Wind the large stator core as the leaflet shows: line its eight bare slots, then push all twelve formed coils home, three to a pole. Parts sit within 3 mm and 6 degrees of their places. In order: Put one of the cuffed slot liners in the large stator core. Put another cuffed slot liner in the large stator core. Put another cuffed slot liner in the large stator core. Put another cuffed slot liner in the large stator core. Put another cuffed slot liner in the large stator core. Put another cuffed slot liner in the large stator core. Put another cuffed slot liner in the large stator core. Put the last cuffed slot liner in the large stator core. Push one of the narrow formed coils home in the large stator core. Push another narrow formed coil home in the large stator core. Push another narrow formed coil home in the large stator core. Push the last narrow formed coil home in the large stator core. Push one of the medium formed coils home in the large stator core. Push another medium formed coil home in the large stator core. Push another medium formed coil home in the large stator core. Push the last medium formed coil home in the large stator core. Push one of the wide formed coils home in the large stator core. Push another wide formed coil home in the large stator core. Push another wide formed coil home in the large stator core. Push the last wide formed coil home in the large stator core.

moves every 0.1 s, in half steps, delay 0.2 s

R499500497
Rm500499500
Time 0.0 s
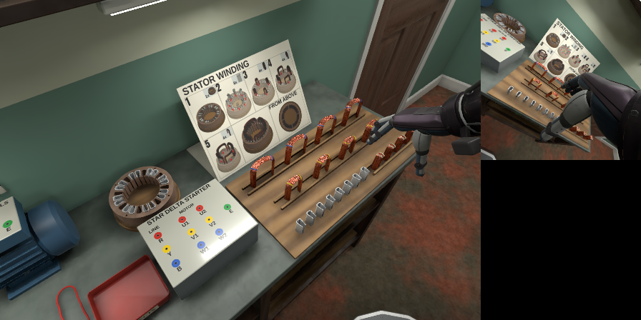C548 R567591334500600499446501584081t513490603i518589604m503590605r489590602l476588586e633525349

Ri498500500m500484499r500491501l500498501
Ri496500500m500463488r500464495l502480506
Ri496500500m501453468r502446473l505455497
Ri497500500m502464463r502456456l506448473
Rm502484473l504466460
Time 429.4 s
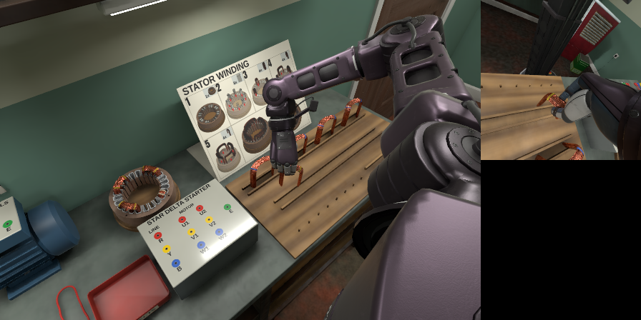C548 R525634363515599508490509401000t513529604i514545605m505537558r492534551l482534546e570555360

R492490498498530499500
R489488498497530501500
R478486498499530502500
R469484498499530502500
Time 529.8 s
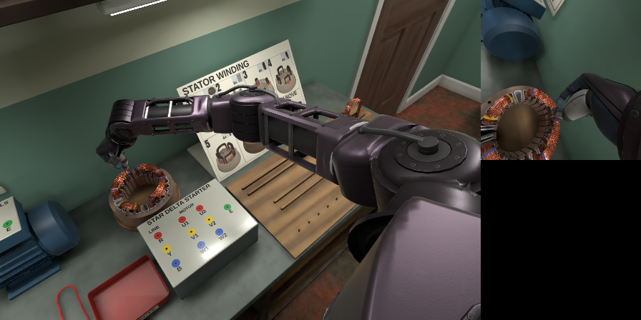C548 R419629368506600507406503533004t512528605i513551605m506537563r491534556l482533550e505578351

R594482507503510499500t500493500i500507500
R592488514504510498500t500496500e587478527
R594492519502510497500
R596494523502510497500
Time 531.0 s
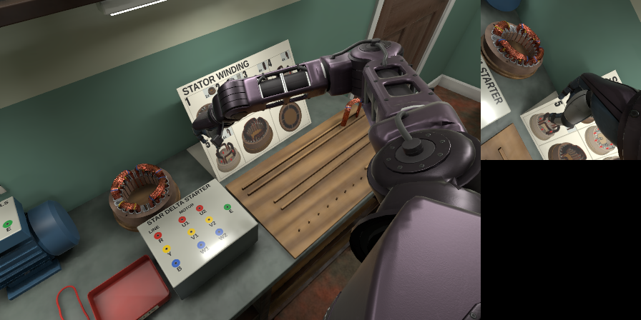C548 R476622379509599513415501552019t512517605i513562605m506537563r491534556l482533550e560564362

R592498525503510495500
R592498530505508496500
R586498535505508496500
R583500541505508496500
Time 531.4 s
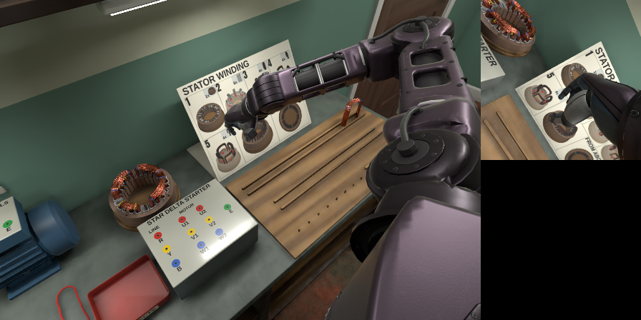C548 R498621385513598515419501559019t512517605i513562605m506537563r491534556l482533550e574554358

R579498543505508496500
R579498543503508495500e530474478
R578498545504508493500
R577498546506510494500
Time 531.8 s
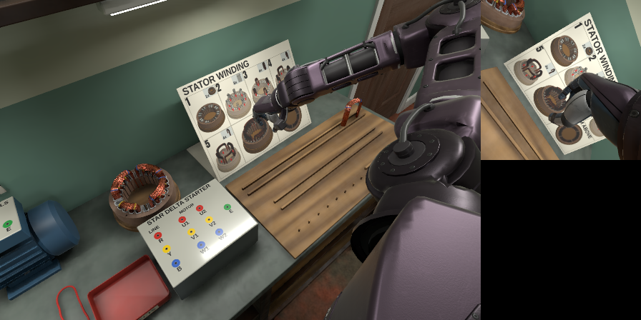C548 R516621394516597518423501564019t512517605i513562605m506537563r491534556l482533550e583545353

R577498546505510496500
R577496546505508496500
R579494547506508494500
R580494546506508494500
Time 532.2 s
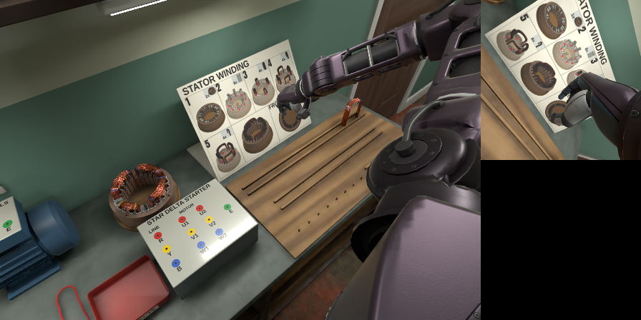C548 R533621404521596519427502569019t512517605i513562605m506537563r491534556l482533550e587540349

R580496546506508494500
R578498545505508496500
R577498546505508496500
R577498551506506494500
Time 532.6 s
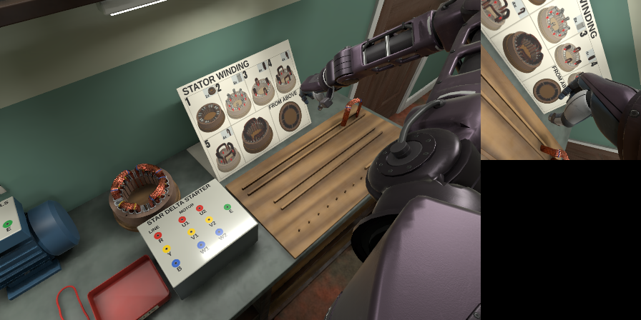C548 R549620413524595522431502572019t512517605i513562605m506537563r491534556l482533550e588536347

R571500552506504494500
R565500551505504496500
R563500550505506496500
R567500552503506495500
